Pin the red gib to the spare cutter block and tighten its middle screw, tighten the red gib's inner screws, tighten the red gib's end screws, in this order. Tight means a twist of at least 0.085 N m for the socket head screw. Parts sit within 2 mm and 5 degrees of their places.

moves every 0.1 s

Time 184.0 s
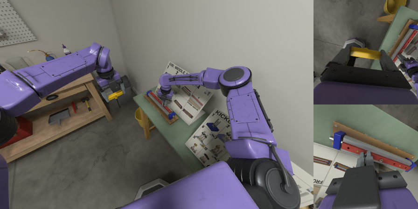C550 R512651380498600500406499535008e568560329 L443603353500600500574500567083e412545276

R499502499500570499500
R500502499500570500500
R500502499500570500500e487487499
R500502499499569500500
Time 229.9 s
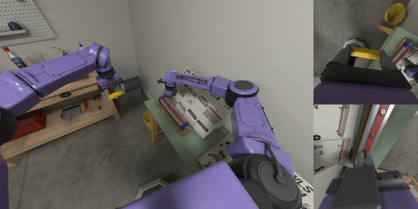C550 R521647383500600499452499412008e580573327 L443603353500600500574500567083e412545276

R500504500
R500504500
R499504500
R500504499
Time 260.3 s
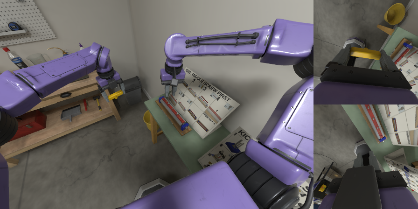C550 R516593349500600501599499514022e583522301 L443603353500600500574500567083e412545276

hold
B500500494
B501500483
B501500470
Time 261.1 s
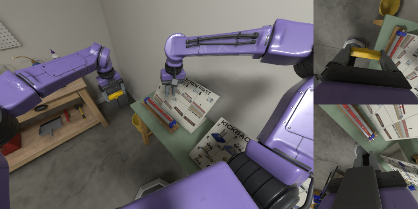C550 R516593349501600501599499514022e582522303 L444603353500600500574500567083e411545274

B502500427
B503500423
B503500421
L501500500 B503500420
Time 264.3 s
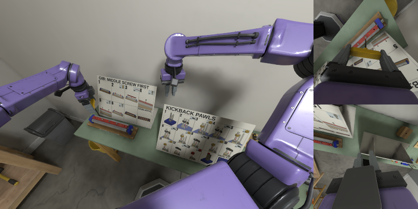C550 R516593349500600501599499514022e583522301 L409618348500600500464500593083e394552268

hold
hold
hold
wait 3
L500505499500522500500
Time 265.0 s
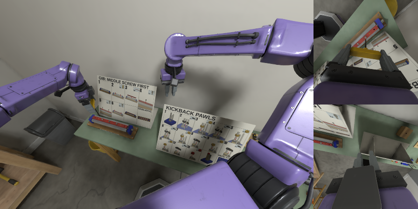C550 R516593349501600501599499514022e583522301 L409618348500600500464500593083e394552267

L500511499500541500500
L500516499500543500500
L500515499500530500500
L500513499500516500500
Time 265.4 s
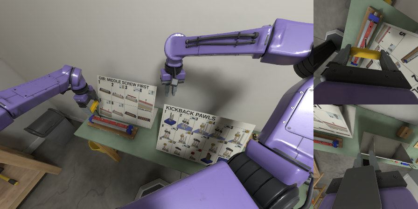C550 R516593349501600501599499514022e583522301 L409623348500600500510500600083e393554268

L500509500
L501506500
L501505500
L501504500
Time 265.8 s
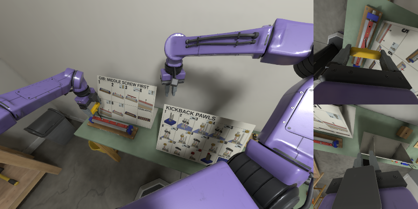C550 R516593349501600501599499514022e583522301 L409626348500600500515500599083e393556268

L500504499
L500504499
hold
L500502500
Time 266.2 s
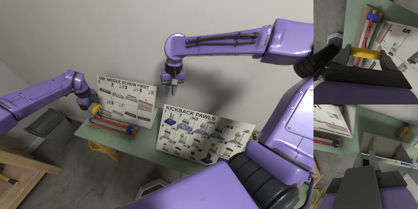C550 R516593349501600501599499514022e583522301 L409628348500600501515500599083e393556268

hold
hold
L500500499500519500500
L499500499500538500500
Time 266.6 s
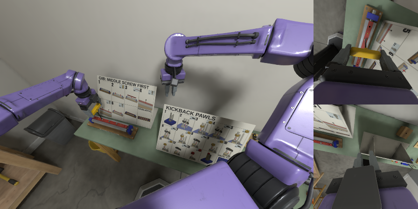C550 R516593349501600501599499514022e583522301 L409628348500600500521500598083e393557268

L499500499500551500500
L499501500499552500500
L499501500499547500500
L500501500500541501500
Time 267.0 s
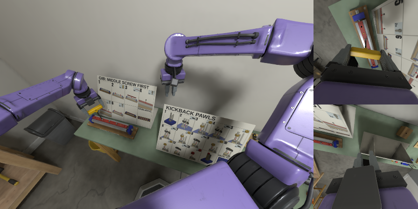C550 R516593349501600501599499514022e583522301 L408628348501600500575500566083e393557268

L500501500500538501500
L500500500500538501500
L499500500500538501500
L500500500500536501500
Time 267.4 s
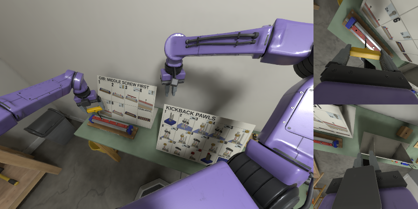C550 R516593349501600501599499514022e583522301 L407628348501600499597499525083e393556268

L500500500500525501500
hold
L500500499501505501500
hold
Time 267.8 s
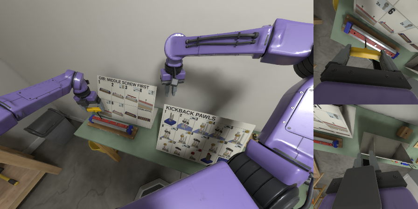C550 R516593349501600501599499514022e583522301 L407628348501600499600499506083e393556268

hold
L500500500500499501500
L500499500500496501500
L501491500501496501500
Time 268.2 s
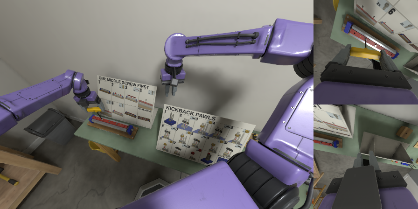C550 R516593349501600501599499514022e583522301 L407628348500600499600500508083e393556268

L502481499501495501500
L506468497500488500500
L513459495501477500500
L523474490500464500500
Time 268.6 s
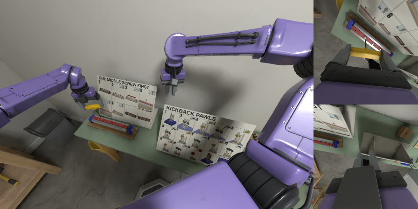C550 R516593349501600501599499514022e584522301 L409619347500600500597500523083e393552266

L530489491500454500500
L532499492500448500500
L532501493500447500500
L532500492500447500500
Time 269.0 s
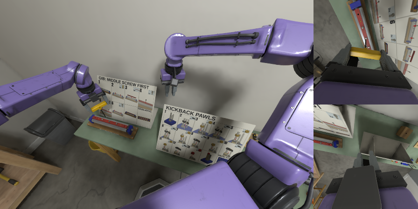C550 R516593349501600501599499514022e584522301 L421616343500600500565500576083e394549266

L531499491500448499500
L528499491500452500500
L524501493500460500500
L517506495500474500500
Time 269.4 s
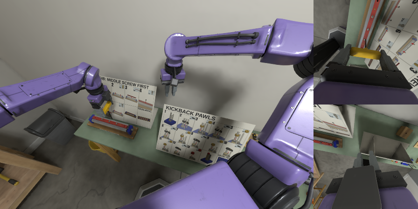C550 R516593349500600501599499514022e583522302 L432616341499600500509500600083e396548268

L509511497500486499500
L504509499
L501505499500498499500
hold
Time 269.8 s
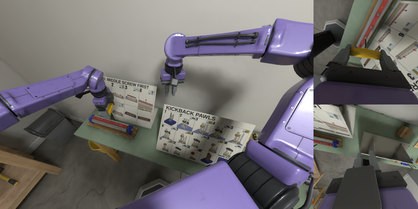C550 R516593349501600501599499514022e583522301 L435619340500600500496500600083e396550268

hold
L500499500
hold
hold
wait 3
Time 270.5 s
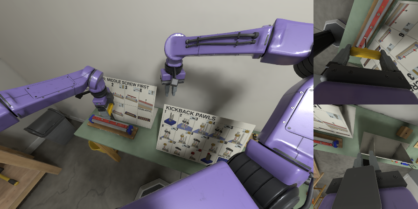C550 R516593349501600501599499514022e583522301 L435619340500600500496500600083e396550268

L500505500500519500500
L499510499500536500500
L499514499500538500500
L500514499500527500500
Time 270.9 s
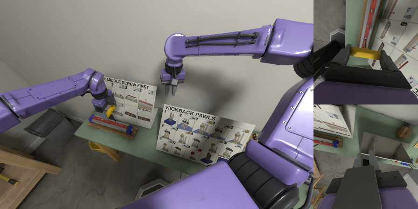C550 R516593349501600501599499514022e583522301 L435622340500600500529500596083e395551268

L501512500500514500500
L501508500
L500505500
L500505500
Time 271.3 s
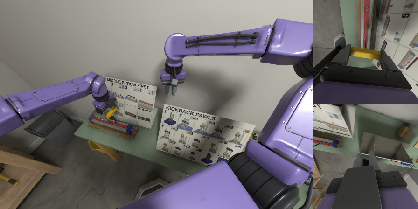C550 R516593349501600501599499514022e583522301 L435626340500600500541500591083e395553269

L500504499
L500504500
L500503500
L500503500
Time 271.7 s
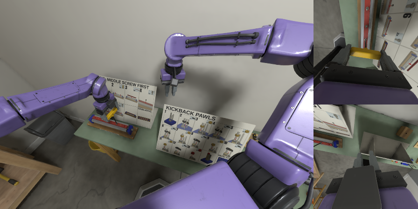C550 R516593349501600501599499514022e583522301 L435627340501600500541500591083e395553269

L500502500
hold
hold
L500501500500519500500
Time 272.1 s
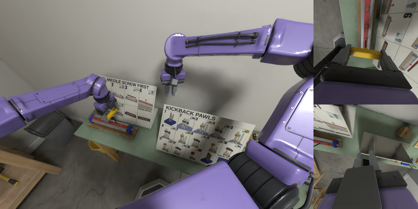C550 R516593349501600501599499514022e583522301 L435628340500600500542500591083e395554270

L500501500500538500500
L500501500500551500500
L500501499500552500500
L500501499500547500500
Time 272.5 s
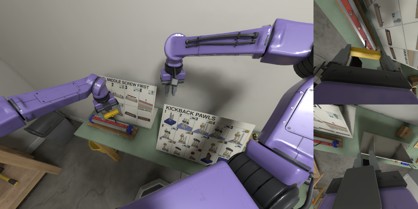C550 R516593349501600501599499514022e583522301 L434628340500600500587500550083e396553270

L500501499500542500500
L500501500500538501500
L500501500500537501500
L500501500500537501500
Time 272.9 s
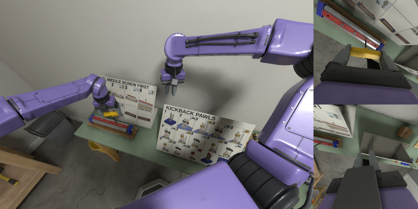C550 R516593349501600501599499514022e583522301 L433628340500600499599500510083e396553269

L500501499500536501500
L500501499501526501500
hold
hold
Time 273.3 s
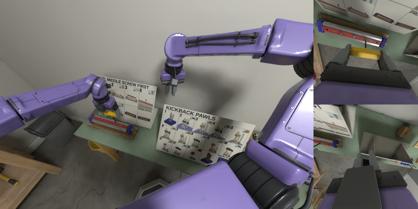C550 R516593349501600501599499514022e583522301 L433628340500600499598500479083e395553269

hold
L500501500500499501500
L500500500500495501500
L500493499
L499484498
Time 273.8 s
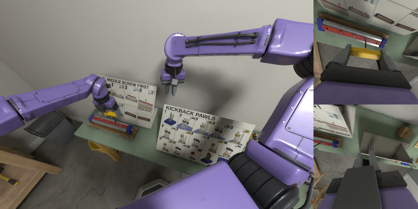C550 R516593349501600501599499514022e583522301 L433628340500600499598500482083e396552269

L499469499500498500500
L500453499500496500500
L501452498500494500500
L502454499500494500500
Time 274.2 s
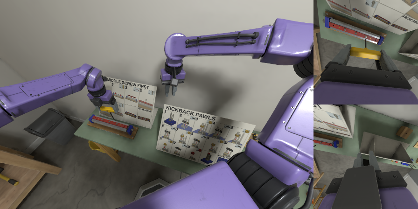C550 R516593349501600501599499514022e583522302 L433614340500600500599500487083e396546267

L501464502500495500500
L500475502500496500500
L500487501
L500494499
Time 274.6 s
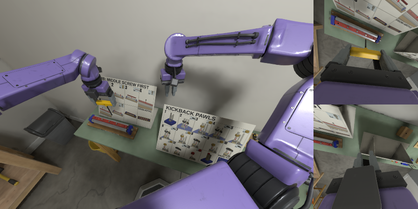C550 R516593349501600501599499514022e583522301 L433603340500600500600500492083e398542265

hold
hold
hold
hold
